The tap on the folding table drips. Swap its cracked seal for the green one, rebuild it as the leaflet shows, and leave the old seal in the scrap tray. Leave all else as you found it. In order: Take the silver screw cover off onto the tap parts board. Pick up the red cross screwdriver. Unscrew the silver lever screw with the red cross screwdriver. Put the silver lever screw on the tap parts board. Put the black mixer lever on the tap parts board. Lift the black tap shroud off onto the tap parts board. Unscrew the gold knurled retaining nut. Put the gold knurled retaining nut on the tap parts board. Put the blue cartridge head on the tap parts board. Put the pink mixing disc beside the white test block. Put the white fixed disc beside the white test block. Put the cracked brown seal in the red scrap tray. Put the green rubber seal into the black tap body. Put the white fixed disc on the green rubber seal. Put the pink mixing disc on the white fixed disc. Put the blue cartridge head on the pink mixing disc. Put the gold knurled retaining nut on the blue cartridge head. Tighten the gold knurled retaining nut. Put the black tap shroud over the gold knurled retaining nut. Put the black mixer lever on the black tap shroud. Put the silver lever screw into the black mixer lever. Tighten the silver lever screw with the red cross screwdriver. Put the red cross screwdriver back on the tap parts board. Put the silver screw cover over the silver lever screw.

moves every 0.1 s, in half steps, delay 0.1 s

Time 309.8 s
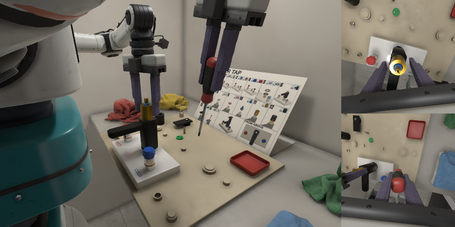C521 R521526346488598518552521417029e537474261 L479557382500600499579499439062e438504443

L500500500500560500500
L500500500500560500500
L500500500500560500500
L500500500500560500500
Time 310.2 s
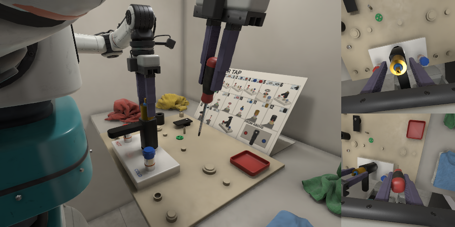C521 R521526346488598518552521417029e537474261 L478557382499600499543499410062e438505443

L499500499500560500500
L499500499500560500500
L500500500500560500500
L501500501500560500500
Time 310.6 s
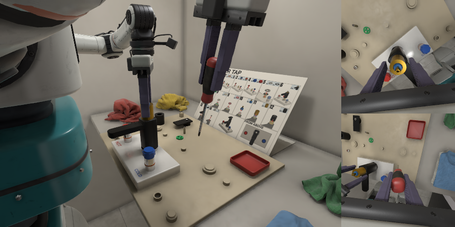C521 R521526346488598518552521417029e537474261 L478557382499600499498499400062e438506443

L500500500500560500500
L500500500501560499500
L500500500501560499500
L500500500500560500500
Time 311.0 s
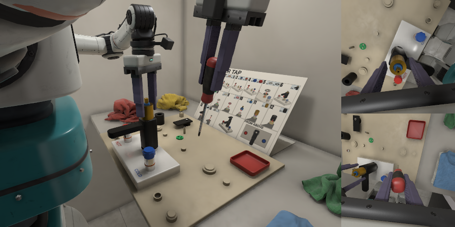C521 R521526346488598518552521417029e537474261 L479557383499600500453499412062e439506443

L500500500500560500500
L499500501500560500500
L499500501500560500500
L500500500500560500500
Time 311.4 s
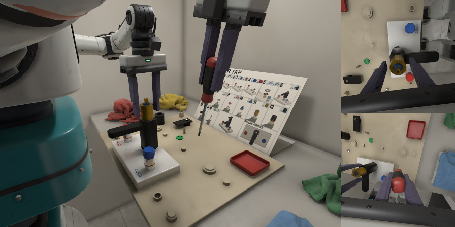C521 R521526346488598518552521417029e537474261 L479557383499600501419500442062e439507442

L500500500500560500500
L501500501500560500500
L500500500500548500500
L500500500500524500500
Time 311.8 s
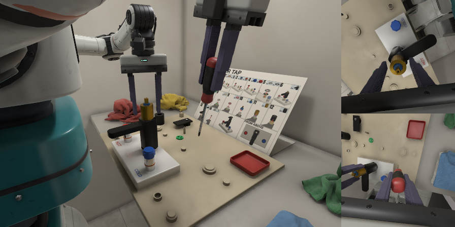C521 R521526346488598518552521417029e537474261 L479557384499600501401499485062e439508442

hold
L500500500
hold
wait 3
L499500499500500500496
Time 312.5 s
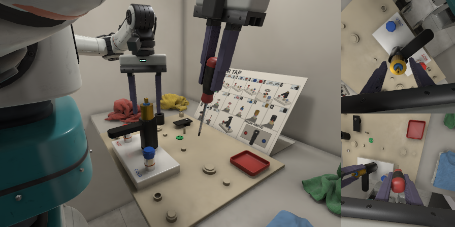C521 R521526346488598518552521417029e537474261 L480557384499600501400499495062e439508442

hold
L500500500
L500500500500500500496
hold
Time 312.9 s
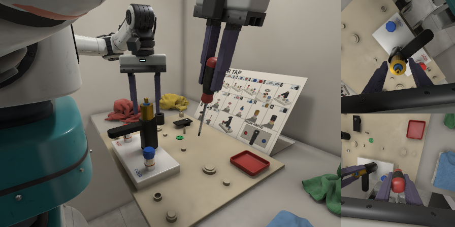C521 R521526346488598518552521417029e537474261 L479557383499600501400499495055e439508442

L500500500500500500496
hold
L500500500500500500496
hold
